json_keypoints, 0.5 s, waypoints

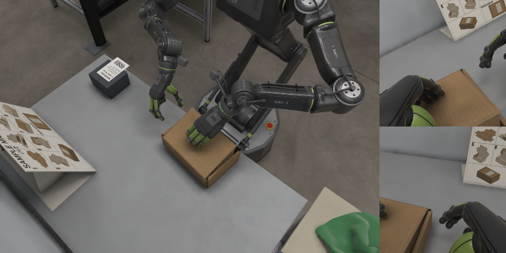R 527 53 890, 1 49 -87, 99 -12 -6, 71, tips 15 4 125, 24 90 126, 6 90 125, -10 40 66, -21 39 59. L 506 187 901, -8 -32 -94, -99 8 6, 80, tips 15 1 125, 21 -94 125, 4 -94 125, -13 -96 122, -28 -95 107. Base. Camera 904 573 1801, -35 -39 -85, -72 70 -2
{"right": {"points": [525.6, -6.4, 994.0, 481.6, 58.4, 892.4, 571.5, 47.4, 887.0], "thumb": [14.7, 4.2, 124.6], "index": [23.8, 90.0, 125.8], "middle": [6.3, 89.8, 125.4], "ring": [-10.0, 40.2, 66.0], "little": [-20.9, 39.4, 59.4]}, "left": {"points": [515.8, 225.3, 1013.9, 456.4, 191.2, 903.5, 555.6, 183.0, 897.7], "thumb": [15.0, 0.8, 124.6], "index": [21.1, -93.7, 125.5], "middle": [4.2, -94.1, 125.3], "ring": [-12.7, -95.6, 121.7], "little": [-28.0, -95.1, 106.6]}, "base": [0.0, 0.0, 0.000]}

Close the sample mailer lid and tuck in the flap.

{"right": {"points": [526.0, -6.3, 992.9, 481.9, 58.7, 891.3, 571.9, 47.6, 885.9], "thumb": [14.5, 4.0, 124.6], "index": [23.8, 89.9, 125.8], "middle": [6.3, 89.3, 125.4], "ring": [-10.0, 40.2, 65.1], "little": [-21.3, 39.7, 59.1]}, "left": {"points": [525.7, 229.9, 1004.5, 452.7, 192.0, 906.6, 538.1, 184.4, 885.6], "thumb": [15.5, -11.4, 125.6], "index": [21.2, -87.4, 126.5], "middle": [4.2, -90.7, 125.3], "ring": [-12.1, -94.4, 121.4], "little": [-28.0, -95.2, 106.5]}, "base": [-0.1, 0.2, 0.000]}
